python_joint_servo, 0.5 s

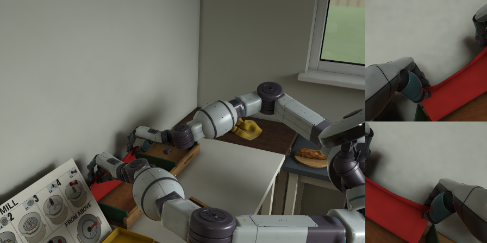R joints -35 140 65 93 20 -53 97, 1018 -203 964, 62 -7 -78, 77 -9 63, 0, tips 22 43 154, 29 63 155, 6 64 156. L joints 137 32 -104 82 24 -32 82, 1056 43 965, 60 -18 -78, -75 22 -62, 0, tips 21 -42 154, 30 -61 154, 5 -61 155. Torso joints 254. Base. Camera 367 1249 1803, 26 -88 -41, -96 -29 1
right.servo_j([-0.607, 2.437, 1.129, 1.630, 0.358, -0.929, 1.694])
right.gripper.move(0.000)
right.move_thumb(0.022, 0.043, 0.154)
right.move_index(0.029, 0.063, 0.155)
right.move_middle(0.006, 0.064, 0.156)
left.servo_j([2.386, 0.552, -1.816, 1.427, 0.414, -0.560, 1.429])
left.gripper.move(0.000)
left.move_thumb(0.021, -0.042, 0.154)
left.move_index(0.030, -0.061, 0.154)
left.move_middle(0.005, -0.061, 0.155)
torso.move(0.254)
base.move(0.000, 0.000, 0.000)

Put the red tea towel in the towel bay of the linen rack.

right.servo_j([-0.605, 2.409, 1.106, 1.724, 0.424, -0.972, 1.684])
right.move_thumb(0.023, 0.062, 0.148)
right.move_index(0.029, 0.051, 0.150)
right.move_middle(0.006, 0.057, 0.152)
left.servo_j([2.390, 0.598, -1.847, 1.538, 0.488, -0.624, 1.389])
left.move_thumb(0.023, -0.060, 0.149)
left.move_index(0.029, -0.051, 0.151)
left.move_middle(0.006, -0.056, 0.152)
